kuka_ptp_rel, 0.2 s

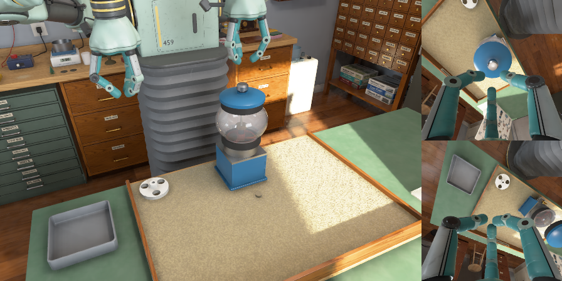R joints 110 40 -90 95 -119 128 97, 499 -224 1135, 0 0 -100, -5 100 0, 8, tips 0 -17 142, 9 5 140, -9 5 140. L joints 120 21 -97 96 -99 112 -144, 458 64 1159, 0 0 -100, -100 1 0, 31, tips 0 26 146, 19 -11 145, -19 -11 145. Torso joints 380. Base. Camera 1120 -246 1393, -80 26 -55, 33 94 -3

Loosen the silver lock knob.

R: GRIP(36.0)
R: SET_thumb({thumb_x 0.0, thumb_y -0.3, thumb_z 1.2})
R: SET_index({index_x 4.0, index_y 2.1, index_z 0.8})
R: SET_middle({middle_x -4.0, middle_y 2.1, middle_z 0.8})
L: GRIP(39.6)
